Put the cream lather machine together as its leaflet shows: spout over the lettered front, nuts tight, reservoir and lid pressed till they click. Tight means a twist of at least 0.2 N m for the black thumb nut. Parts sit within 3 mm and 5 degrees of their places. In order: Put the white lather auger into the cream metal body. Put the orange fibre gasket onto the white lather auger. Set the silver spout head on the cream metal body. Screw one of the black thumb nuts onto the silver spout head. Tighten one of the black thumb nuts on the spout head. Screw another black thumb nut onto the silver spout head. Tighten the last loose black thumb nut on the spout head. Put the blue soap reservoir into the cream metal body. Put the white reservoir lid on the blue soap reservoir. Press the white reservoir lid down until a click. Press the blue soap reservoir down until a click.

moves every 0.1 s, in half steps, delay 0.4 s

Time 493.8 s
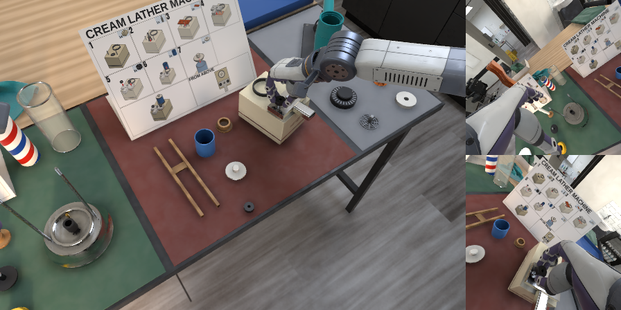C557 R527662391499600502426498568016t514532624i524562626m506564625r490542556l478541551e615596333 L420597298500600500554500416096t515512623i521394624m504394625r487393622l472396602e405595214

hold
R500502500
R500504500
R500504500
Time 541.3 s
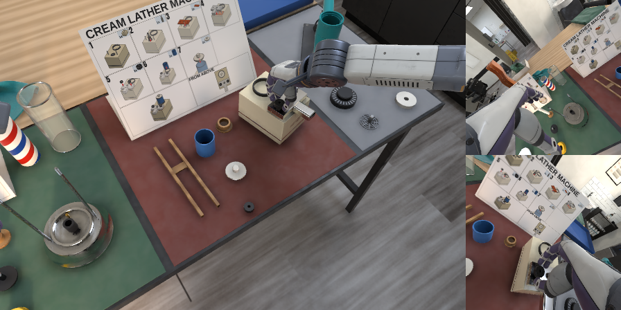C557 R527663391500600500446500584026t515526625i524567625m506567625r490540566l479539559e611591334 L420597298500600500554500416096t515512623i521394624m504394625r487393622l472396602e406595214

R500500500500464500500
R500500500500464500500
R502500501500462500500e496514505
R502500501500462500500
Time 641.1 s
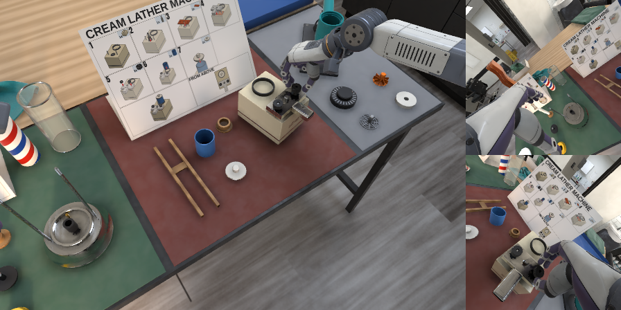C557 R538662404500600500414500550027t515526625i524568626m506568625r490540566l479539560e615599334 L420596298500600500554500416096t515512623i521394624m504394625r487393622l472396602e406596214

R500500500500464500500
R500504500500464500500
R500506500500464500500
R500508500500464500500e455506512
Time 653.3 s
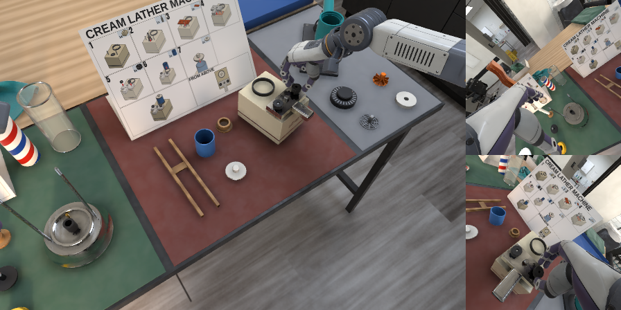C557 R538662404500600500414500551026t515526624i524567625m507568625r490541567l479539560e614600334 L420596298500600500554500416096t515512623i521394624m504394625r487393622l472396602e406596214

R500500500500462500500
R500504500500462500500
R499506502500464500500e460506510
R499508502500464500500
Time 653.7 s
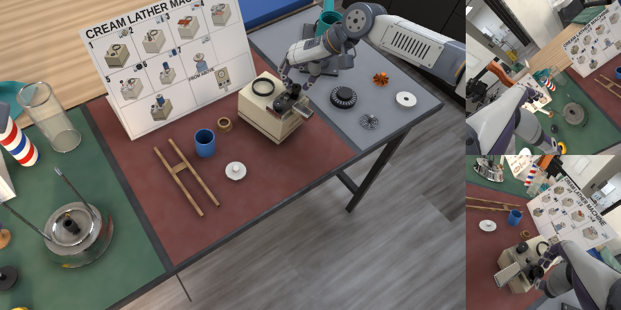C557 R538662404500600500404500529026t515526624i524567625m507568625r490541567l479539560e611604336 L420596298500600500554500416096t515512623i521394624m504394625r487393622l472396602e406595214

R500506500500464500500
R501508498500468500500
R500508500500474500500
R500504500500484500500
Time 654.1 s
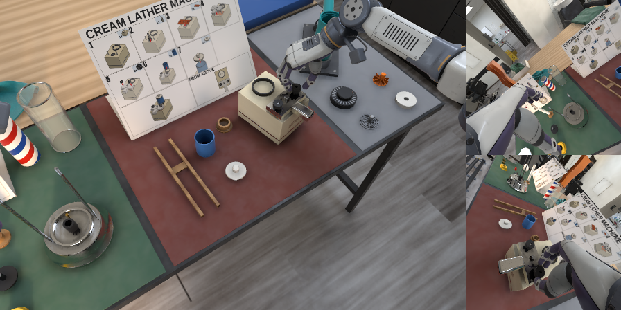C557 R538663404500600500400500497026t515526624i524567625m507568625r490541567l479539560e603606338 L420597298500600500554500416096t515512623i521394624m504394625r487393622l472396602e406596215

hold
hold
hold
hold
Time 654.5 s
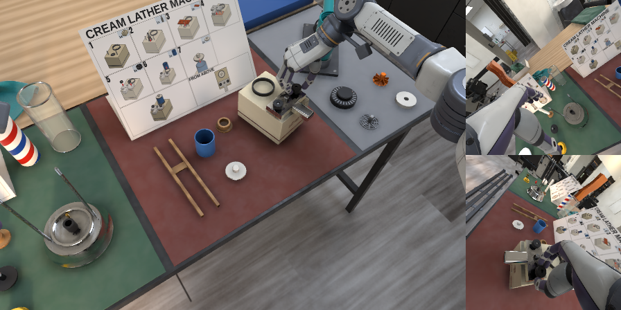C557 R538664404499600500403499476026t515526624i524567625m507568625r490541567l479539560e593609340 L420596298500600500554500416096t515512623i521394624m504394625r487393622l472396602e406596215

Rt500504500i500497500m500496500
hold
Rt500504500i500497500m500496500
Rt500501500i500497500m500495500
Rt500499500i500497500m500501500
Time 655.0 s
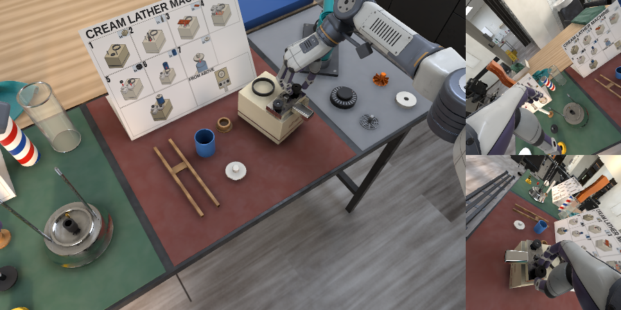C557 R538664404499600500403499475026t515526624i524567625m507568625r490541567l479539560e592609340 L420596298500600500554500416096t515512623i521394624m504394625r487393622l472396602e406596215

Ri500496500m500501500
Rt500503499i500501500m500498499
Rt501509498i499498499m500494498r500500498l500501498
Rt501510498i499497499r500500497l500500497
Rt501507499
Rt500508498i500496499m499494498r500500497l501500497
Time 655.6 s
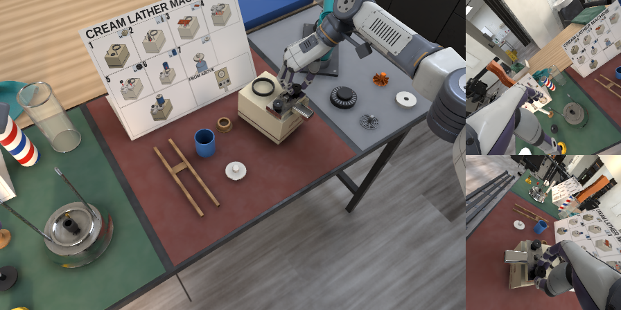C557 R538664404499600500403500475021t515528624i524563625m507564626r490541567l479539560e592609340 L420596298500600500554500416096t515512623i521394624m504394625r487393622l472396602e406596215

R500500500501506498500t501510497i500495498r500500497
R500500500501516498500m499493498l501501498
R502500501500526500500i499496499m500494498r500500497l500500498
R502500501500534500500l500500498
R500500500500536500500e546486491
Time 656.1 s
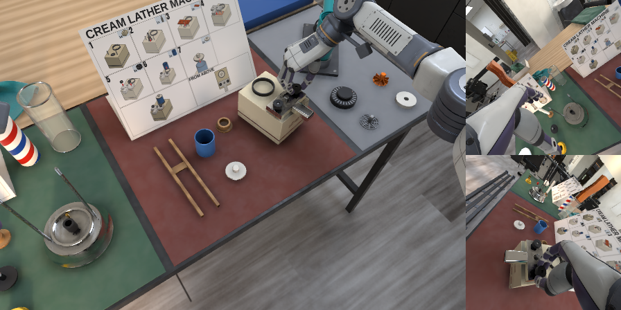C557 R538664404499600500403500475018t515530624i523563625m507563625r490541563l479539557e592609340 L420596298500600500554500416096t515512623i521394624m504394625r487393622l472396602e406596215

R500500500499536502500t501510498i499495499r499501497l500501498
R500500500499536502500
R500500500500538500500
R500500500501538498500t501510497r500501498l500501499
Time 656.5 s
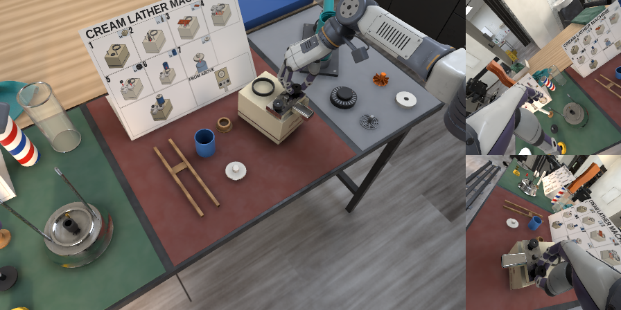C557 R538665404500600500401500489017t515531624i524563625m506562625r491541560l479540554e600608338 L420596298500600500554500416096t515512623i521394624m504394625r487393622l472396602e406596215

R500500500500536500500
R500502500502536501500e522480491 Le500502500
R500500500502538501500
R500500500500538500500
